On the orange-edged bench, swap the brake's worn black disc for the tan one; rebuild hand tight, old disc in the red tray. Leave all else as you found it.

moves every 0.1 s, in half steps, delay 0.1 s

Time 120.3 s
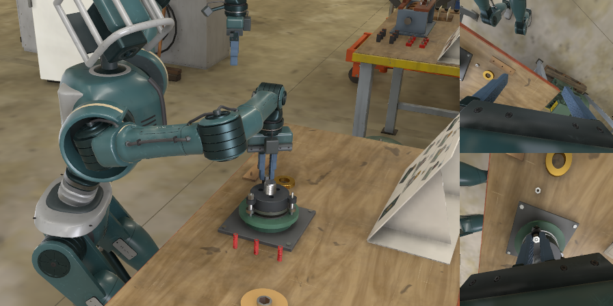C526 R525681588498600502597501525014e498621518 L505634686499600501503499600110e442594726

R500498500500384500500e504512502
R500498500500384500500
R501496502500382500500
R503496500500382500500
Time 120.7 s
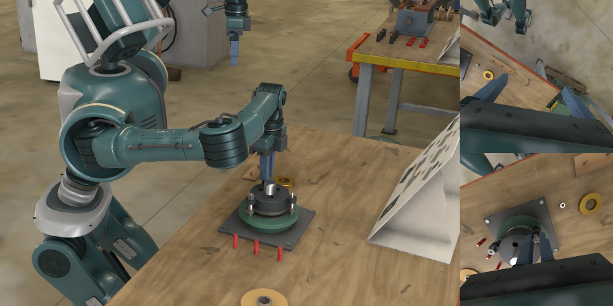C526 R525681588498600499531501595014e499626517 L505634686499600501503499600110e442594726

R503496500500384500500e503506503
R501496502500384500500
R501496502500382500500
R501494502502390499500
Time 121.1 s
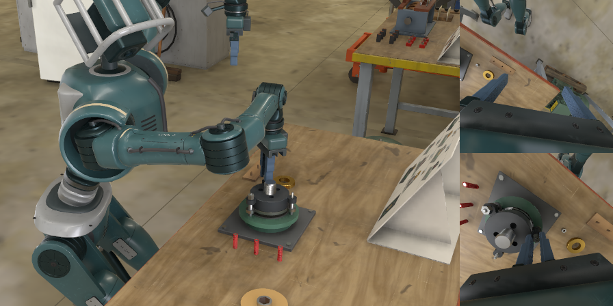C526 R525681588498600498445501584014e499628517 L505634686499600501503499600110e442594726

R501492502502432499500
R501488502
R501486502
hold
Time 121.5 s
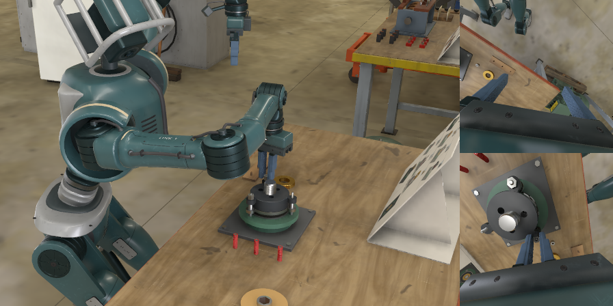C526 R525681588499600498416501555014e499629517 L505634686499600501503499600110e442594726

hold
hold
R503490500500506500515
R503492500500516500510
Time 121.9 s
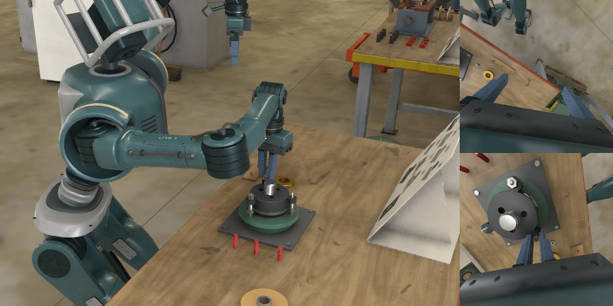C526 R525681588499600498417501555014e499629517 L505634686499600501503499600110e442594726

R503492500499536498500e497486500
R501492502500558497500e496482498
R501494502500586497500e497486500
R497504500498608501500
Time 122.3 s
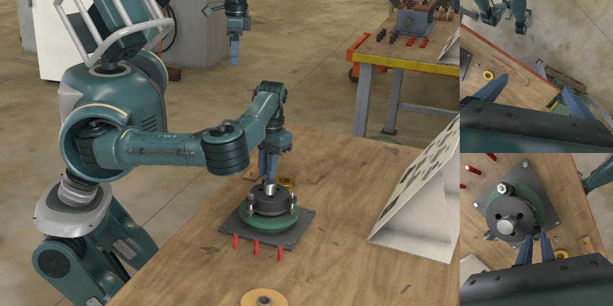C526 R525679588500600498440501580024e499626517 L505634686499600501503499600110e442594726

R499508498500616503500
R499506498500618500500e496486498
R499504498500618500500
R500504500500618500500
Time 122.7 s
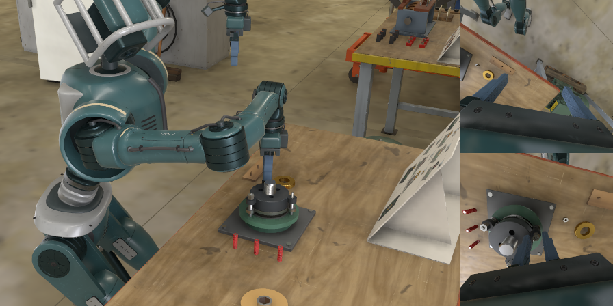C526 R525680588498600499523501597024e498624518 L505634686499600501503499600110e442594726

R501504502500618500500
R500504500500610500500e497484503
R500502500500568500500
R500500500500524500500
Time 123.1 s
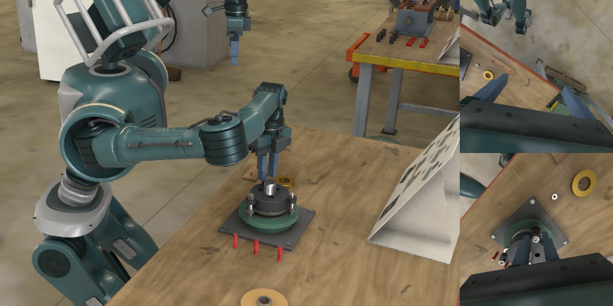C526 R526681588498600501584502554024e498622518 L505634686499600501503499600110e442594726

hold
hold
R499500498500492500476
R499498498500482500500
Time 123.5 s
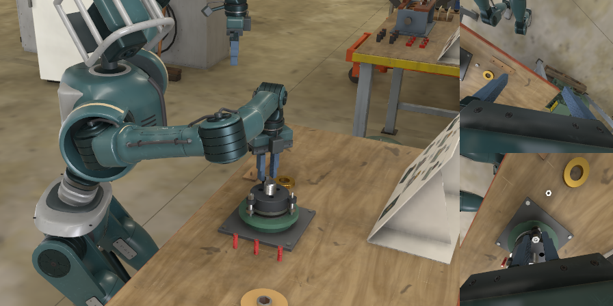C526 R526681588498600501589502545024e498621518 L505634686499600501503499600110e442594726

R499498498500464500500
R500498500502442499500
R500496500500416500500
R500496500500394500500
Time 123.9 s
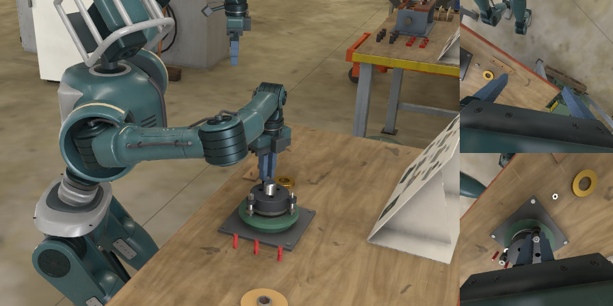C526 R525681588498600501574501568014e498623517 L505634686499600501503499600110e442594726

R500496500500384500500e502508499
R500500500500382500500
R500500500500382500500
R500502500500382500500
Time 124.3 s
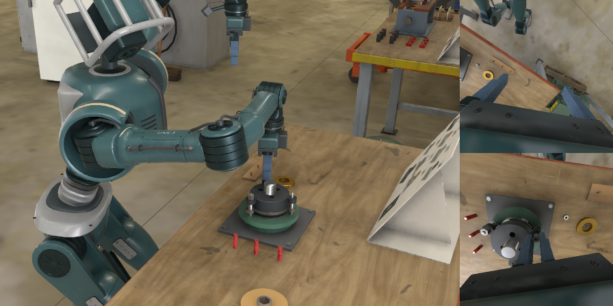C526 R525681588498600499487501599014e499627517 L505634686499600501503499600110e442594726

R500502500500382500500e503508503
R500500500500390500500
R500494500500432500500
R500490500
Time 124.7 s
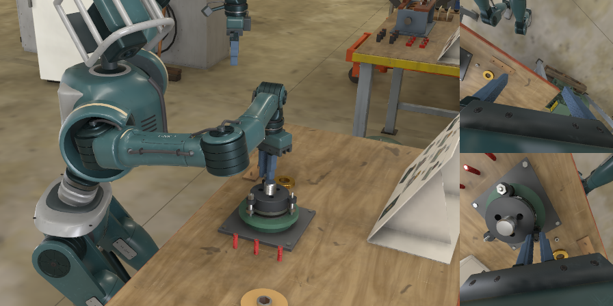C526 R525681588500600498422501563014e499628517 L505634686499600501503499600110e442594726

hold
R498498501500500500500
hold
R500500500
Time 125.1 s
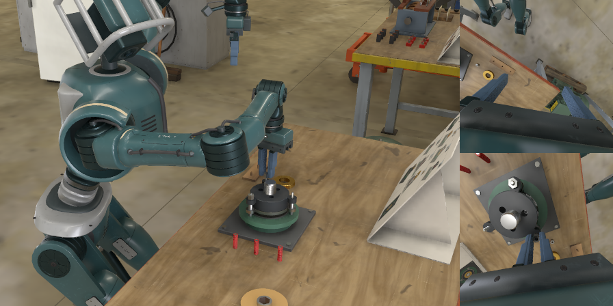C526 R525679588500600498416501555014e499628517 L505634686499600501503499600110e442594726

R500498500
R502486499500506500500
R503476500500518500500
R505478503500544500500
R507486508500570500500
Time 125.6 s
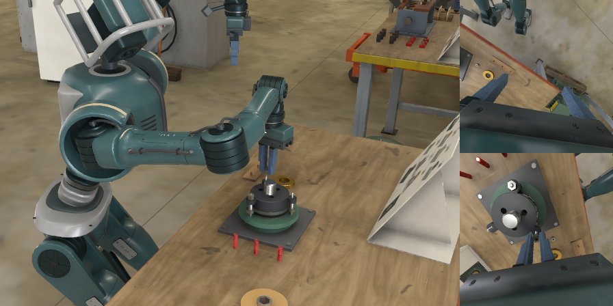C526 R526676588499600498427501568014e499626518 L505634686499600501503499600110e442594726

R512498514500592500500
R520506520500604500500e506484522
R527516524500610500500
R532524528500612500500
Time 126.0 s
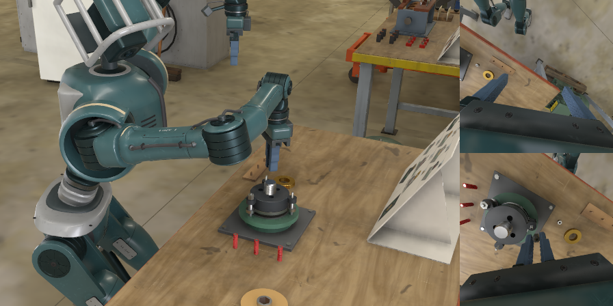C526 R530677592498600499494501600014e500623523 L505634686499600501503499600110e442594726

R531534532500612500500
R529540533500612500500
R526546533500612500500
R528552532500610497500e512512538
